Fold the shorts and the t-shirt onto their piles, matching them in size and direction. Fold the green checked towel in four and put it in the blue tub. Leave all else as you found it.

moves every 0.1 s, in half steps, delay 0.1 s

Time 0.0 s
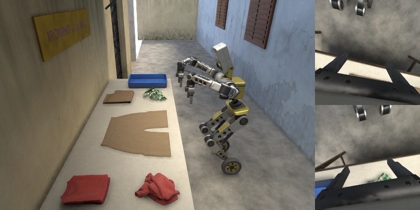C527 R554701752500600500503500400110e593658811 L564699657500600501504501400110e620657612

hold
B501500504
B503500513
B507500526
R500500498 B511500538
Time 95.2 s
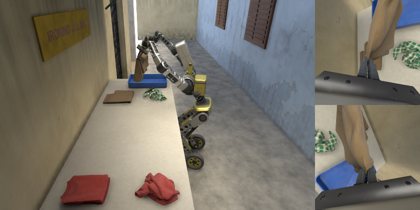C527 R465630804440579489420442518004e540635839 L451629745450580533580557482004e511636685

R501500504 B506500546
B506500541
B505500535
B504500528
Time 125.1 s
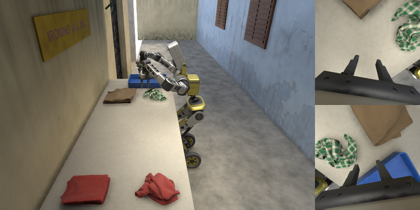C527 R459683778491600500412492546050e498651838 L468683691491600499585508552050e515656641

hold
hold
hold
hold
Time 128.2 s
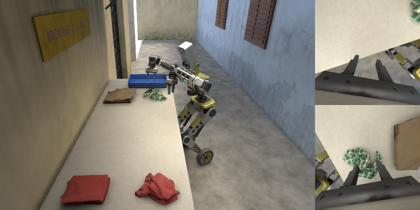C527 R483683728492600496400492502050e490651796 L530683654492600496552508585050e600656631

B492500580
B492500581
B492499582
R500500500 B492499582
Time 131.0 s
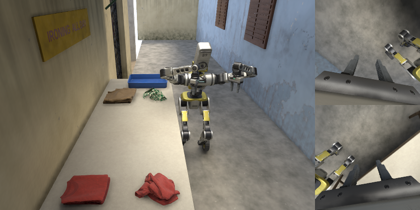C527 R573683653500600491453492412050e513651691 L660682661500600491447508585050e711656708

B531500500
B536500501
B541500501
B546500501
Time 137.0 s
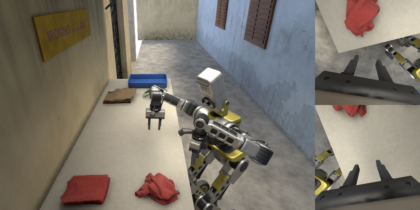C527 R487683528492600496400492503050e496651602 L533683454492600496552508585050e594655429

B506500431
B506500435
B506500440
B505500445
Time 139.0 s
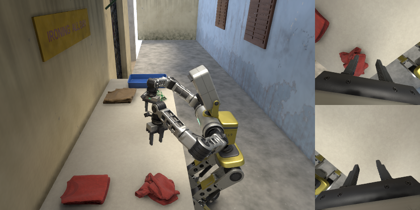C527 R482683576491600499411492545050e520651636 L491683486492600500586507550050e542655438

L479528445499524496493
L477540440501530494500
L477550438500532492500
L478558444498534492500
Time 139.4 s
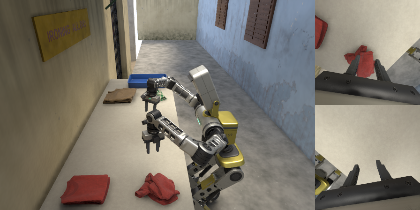C527 R482683576491600499411492545050e520651636 L486692473497600501595503531043e543661434

L480560451499532494500
L484564459499526496500
L488564468500520498493
L491554480500514500500
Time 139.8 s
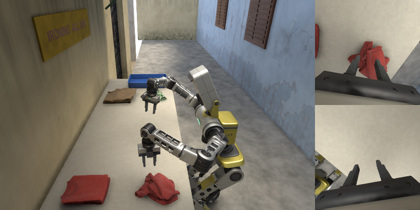C527 R482683576491600499411492545050e520651636 L482706463501600500599499511036e544668431

L495538489499508502500
L499520494
L500506498500500500500
hold
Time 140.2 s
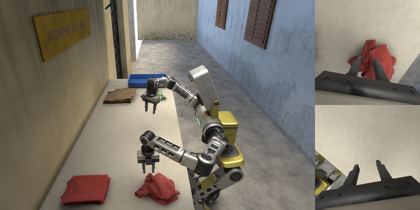C527 R482683576491600499411492545050e520651636 L482711462500600500600500507036e545670430

hold
L500506500
L498514500
L496524499
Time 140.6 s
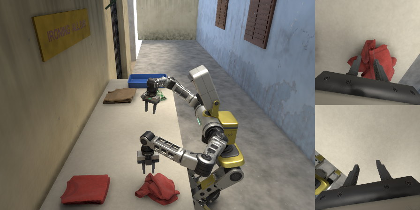C527 R482683576491600499411492545050e520651636 L482713462500600500600500508036e545671430

L496528499
L498530499
L498530499500502500496e503504497
L498526499
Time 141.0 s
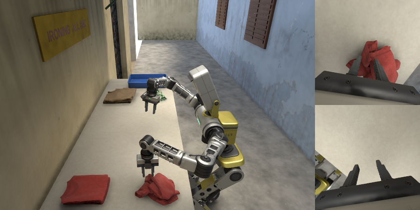C527 R482683576491600499411492545050e520651636 L481720461500600500600500507032e545673430

L498516500
L498510500
hold
L500500500
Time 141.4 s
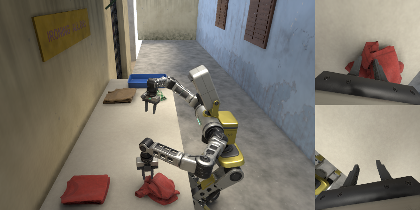C527 R482683576491600499411492545050e520651636 L480722461500600500600500507032e545673430

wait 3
L502500500500500500493
L504500501500500500486
L504500501
L504500499500498500492
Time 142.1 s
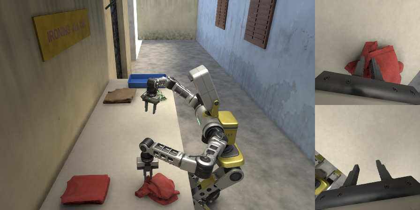C527 R482683576491600499411492545050e520651637 L481722462500600500600500507018e545673430

L504500499
L506500501500500500495
L506500501500502500495
L506500501
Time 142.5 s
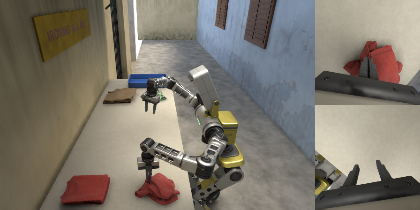C527 R482683576491600499411492545050e520651637 L482722462500600500600500507003e546674429

hold
L502500500
hold
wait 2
L500490500
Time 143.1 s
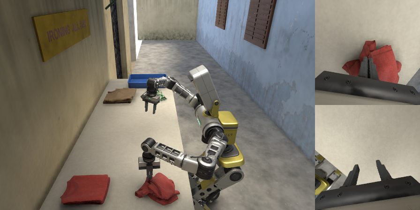C527 R482683576491600499411492545050e520651637 L483722462500600500600500507003e547674429

L500478502
L499464502
L499454502
L499446504
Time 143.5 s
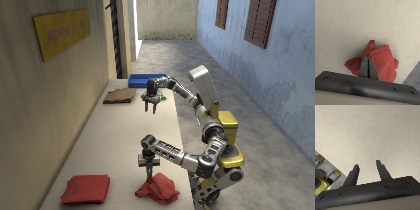C527 R482683576491600499411492545050e520651636 L483715462500600500600500507003e546672429

L499442504
L499442502
L499442502e495472512
L499446502
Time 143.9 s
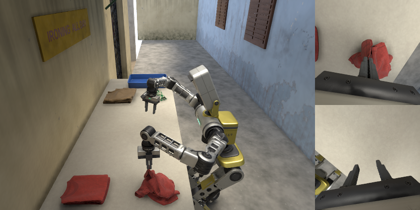C527 R482683576491600499411492545050e520651636 L482702463500600500600500507003e544667432

L499452502
L500462502
L500474502
L500486500
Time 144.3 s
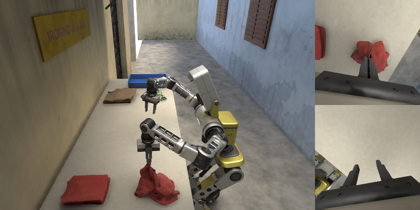C527 R482683576491600499411492545050e520651636 L482693463500600500600500507003e543663434

L500496500
hold
hold
hold
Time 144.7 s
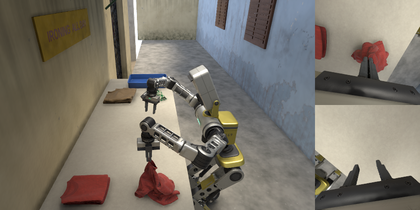C527 R482683576491600499411492545050e520651636 L482693463500600500600500507003e543663434

hold
L500498500
R501498504496502501500 L499482502499498506500
R502496510492504502500 L499462504501498512500
R504494516491506504500 L499440506500500518500e515478501
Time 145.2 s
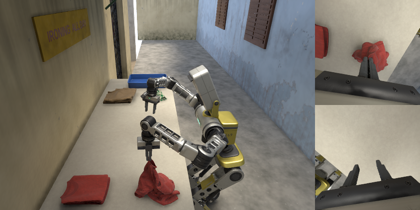C527 R482683577491600498412493546050e520651637 L482690463497600500600503508003e543662434

R502494518487508505500 L500424508499500523500e521464503
R503490522483510506500 L499410515498500527500e522460507
R506490525483510504500 L498400519497500532500e517464510
R506488523483510504500 L496398519498500533500e513466511
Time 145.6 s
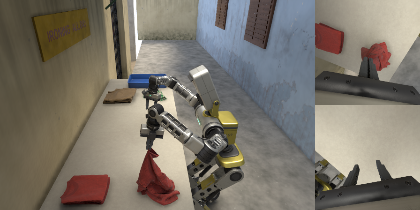C527 R483681582486598486416495553050e525654647 L482669466475597499597525507003e548654435

R503486522481512507500 L495398522500500533500e512466514
R503488522481512507500 L495396524500502533500e509464519
R505488521481510507500 L496396526498502533500e509464520
R505486519480506511500 L492398529500504535500e509466520
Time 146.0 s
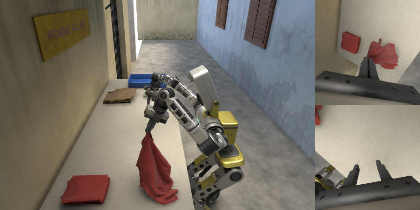C527 R484678587479594474421500561050e531658656 L481646472452587498587548506003e550646439

R505486519479502515500 L491400531502508534500
R505486519479500515500 L490400533502510534500
R505484519479500515500 L487400538500510535500
R506484517479500517500 L486402543500510535500
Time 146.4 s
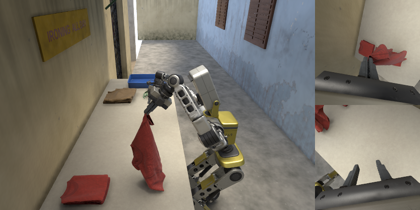C527 R485674591468586459421500562050e538664664 L479624479430572503572570501003e551639445

R506484517479500517500 L485404547502512534500
R504484516479500515500 L485406549503512536500
R503482512477500516500 L486410551503510536500
R504482509478496518500 L489416556504510534500
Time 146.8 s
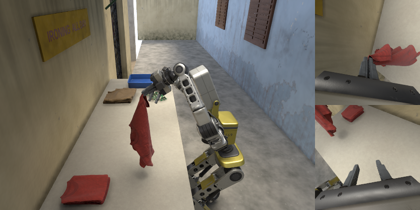C527 R486671594458573446421500562050e547670671 L476603490415551511551586498003e550633451

R505482511478494518500 L490418560506512534500
R502480510475494516500 L489422564506512535500
R504478507475492516500 L490426570506512535500
R504478507479492515500 L490434570506510532500
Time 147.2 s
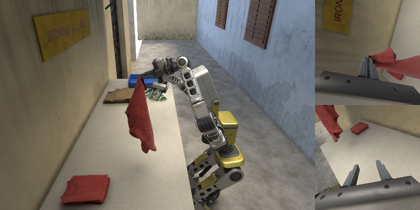C527 R487666596452556432418500558050e556676676 L473586504406527521527596498003e548629458

R503482505480494513500 L491444564507510527500
R501486504484496510500 L494458551505508521500
R500490502490498509500 L496470536504506516500
R500494502495498505500 L498484519502502510500
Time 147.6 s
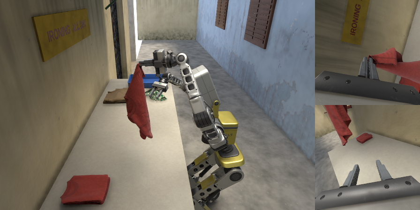C527 R488663597450543425416500555050e561679677 L472576516404510527511599501003e546627463

R500498500
hold
L500500500
hold
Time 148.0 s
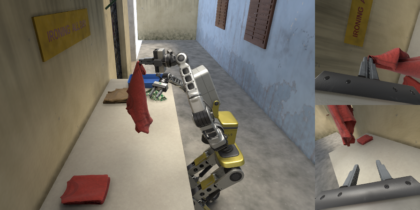C527 R488663597451542424416500554050e561679677 L472575517404509527509600501003e546627463

hold
hold
hold
hold
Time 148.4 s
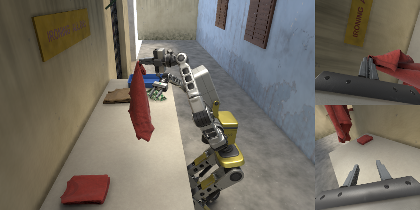C527 R488663597451542424416500554050e561679677 L472575517404509527509600501003e546627464

hold
hold
hold
hold
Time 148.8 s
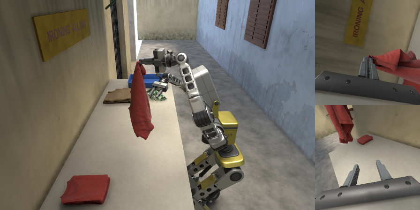C527 R488663597451542424416500554050e561679677 L472575517404509527509600501003e546627464

hold
hold
hold
hold
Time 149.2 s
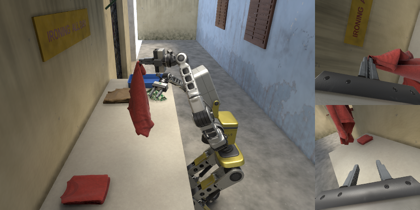C527 R488663597451542424416500554050e561679677 L472575517404509527509600501003e546627464

hold
hold
hold
hold
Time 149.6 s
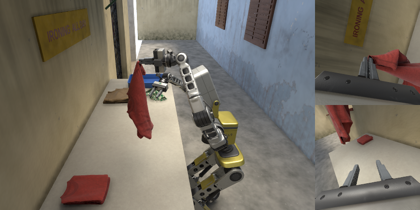C527 R488663597451542424416500554050e561679677 L472575517404509527509600501003e546627463

hold
hold
hold
hold
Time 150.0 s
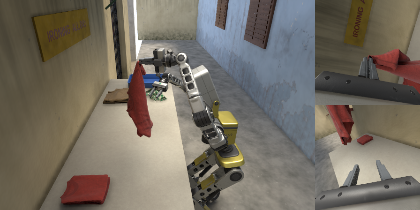C527 R488663597451542424416500554050e561679677 L472575517404509527509600501003e546627463

hold
hold
hold
hold
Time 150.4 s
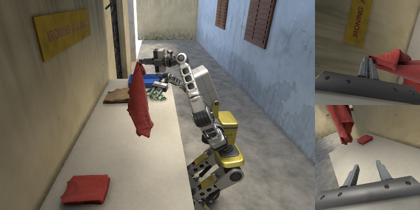C527 R488663597451542424416500554050e561679677 L472575517404509527509600501003e546627463

hold
hold
hold
hold
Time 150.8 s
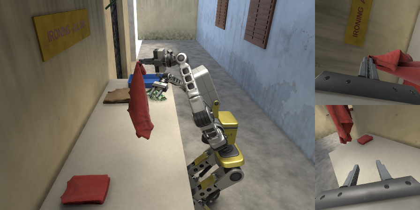C527 R488663597451542424416500554050e561679677 L472575517404509527509600501003e546627463

hold
hold
hold
hold
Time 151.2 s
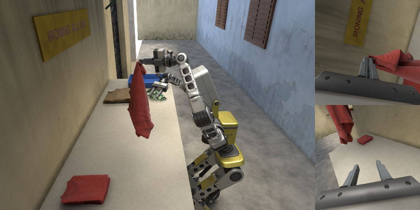C527 R488663597451542424416500554050e561679677 L472575517404509527509600501003e546627463

hold
hold
hold
hold
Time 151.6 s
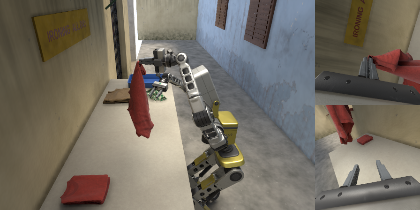C527 R488663597451542424416500554050e561679677 L472575517404509527509600501003e546627463

hold
hold
hold
hold
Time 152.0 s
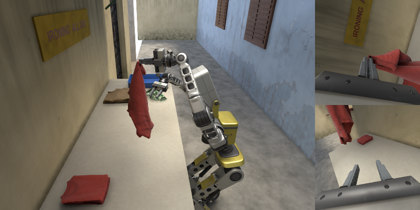C527 R488663597451542424416500554050e561679677 L472575517404509527509600501003e546627463

hold
hold
hold
hold
hold
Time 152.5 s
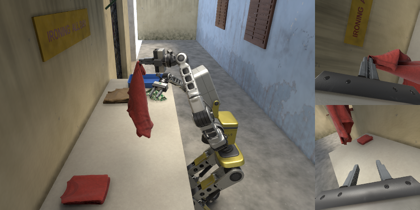C527 R488663597451542424416500554050e561679677 L472575517404509527509600501003e546627463

hold
hold
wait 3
R500502498 L500500500500504500500
R501504498500498500500 L502500500500508500500
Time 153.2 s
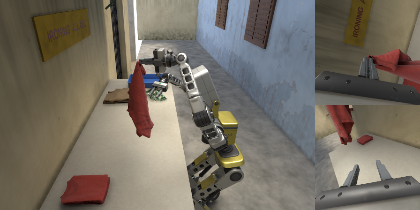C527 R488663597451542424416500554050e561679677 L472575517404509528509600501003e546628463

R501508496500494500500 L504502499500510500500
R501510496498494500500 L506504501500514500500
R499512496498492500500 L506504501500518500500
R501514494500490500500 L511502502500522500500
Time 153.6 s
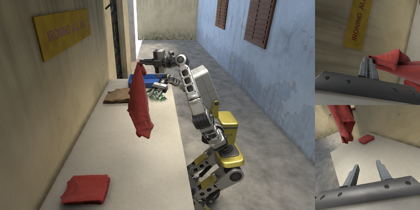C527 R488664596453542422414500551050e561680678 L473576517407509536510600500003e545629461

R501516494500490500500 L511502502500526500500
R500516492500490500500 L511504502500526500500
R500516492500490500500 L511504503500526500500
R500516492498490500500 L513504503500528500500
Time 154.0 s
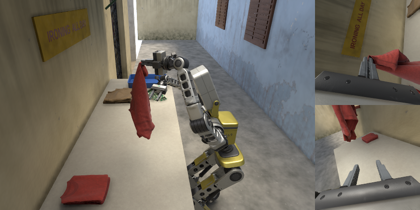C527 R488668594461542418410500543050e560680677 L476576517417509555509600498003e542634457

R500516492498490500500 L513504503500528500500
R500516492500490500500 L513504503500526500500
R502516491500488500500 L514504505500526500500
R500516490498490500500 L513504503500526500500
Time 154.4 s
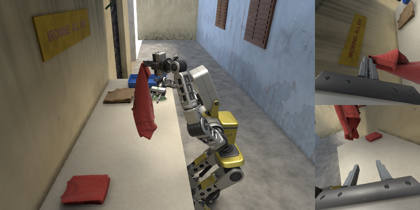C527 R488672593468541415407500536050e559681677 L479577518430509571509600496003e539637456

R500516490498492500500 L514504505500526500500
R500516490498492500500 L516504506500528500500
R500514490496492501500 L516504508500528500500
R500514490496492501500 L514504509500526500500
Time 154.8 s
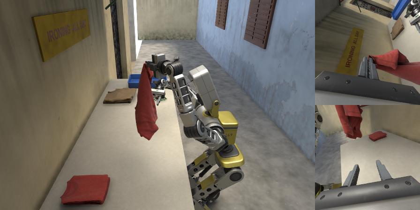C527 R488675590473539412405500530050e557682677 L482578519446509584508600495003e536639457

R502516489498492500500 L515504511500526500500
R502516489498492500500 L517504510500526500500
R502516489496492501500 L517504510500526500500
R502514489496494501500 L517504512500526500500
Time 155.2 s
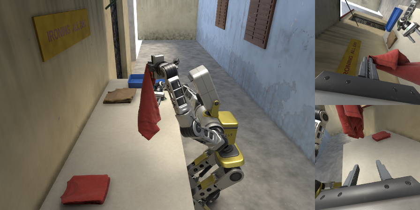C527 R488679588478537410403500524050e556683676 L486579521464509593506600493003e532640460

R502514489498494500500 L517502512500526500500
R500512490498494500500 L515502511500524500500
R500510490498494500500 L513502509500520500500
R500510492498494500500 L511502510500516500500
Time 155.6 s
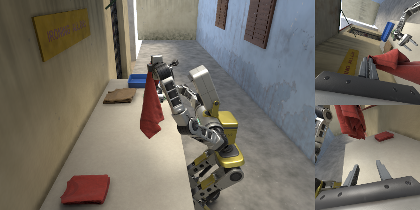C527 R488681586481535408402500520050e555684676 L489580523480509598505600492003e530640463

R501508496 L510502508500512500500
R501504498500498500500 L507502504500508500500
hold
R500500498
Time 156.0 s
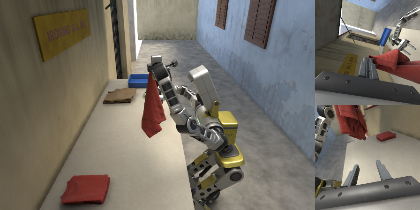C527 R488682585484534407401500517050e553684676 L490580525488509599504600492003e529640466

hold
hold
hold
hold
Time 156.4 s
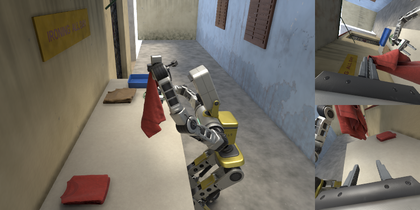C527 R488683584484534408401500517050e553684676 L490580525488509599505600492003e529640466

hold
hold
hold
hold
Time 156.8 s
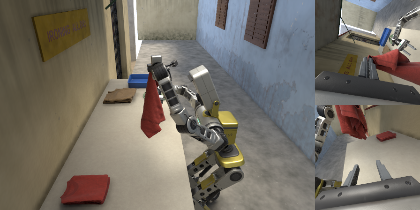C527 R488682584484534408401500517050e553684676 L490580525488509599505600492003e529640466

hold
hold
hold
hold
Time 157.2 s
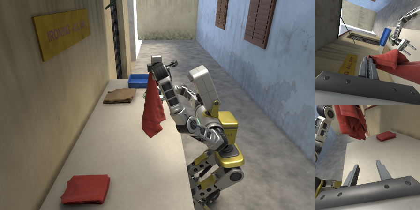C527 R488682584484534408401500517050e553684676 L490580525488509599505600492003e529640466

hold
hold
hold
hold
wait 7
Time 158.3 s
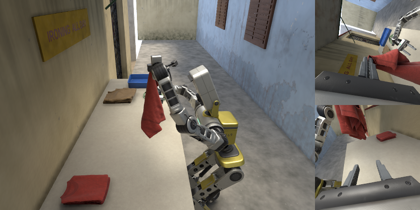C527 R488682584484534408401500517050e553684676 L490580525488509599505600492003e529640466

hold
R495500497498498500500e495494497 L502500501
R492498492498496500500
R487494487498492500500 L504500501500502500500
